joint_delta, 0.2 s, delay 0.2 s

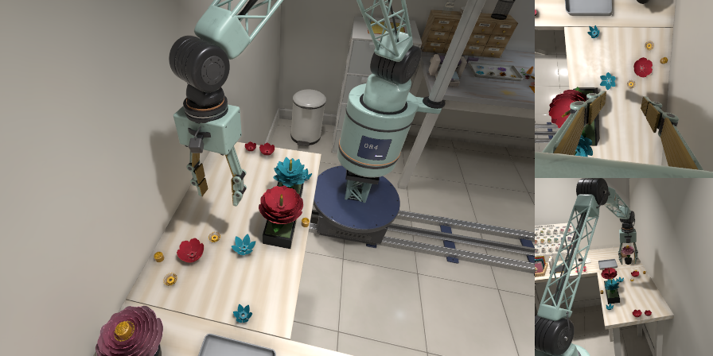R joints 32 39 83 2 56 -26, 771 -460 197, 3 1 -100, -12 -99 -1, 89. Torso joints 22. Base. Camera 1278 -208 788, -69 -17 -70, -23 97 0

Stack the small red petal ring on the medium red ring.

R500592373487539440497
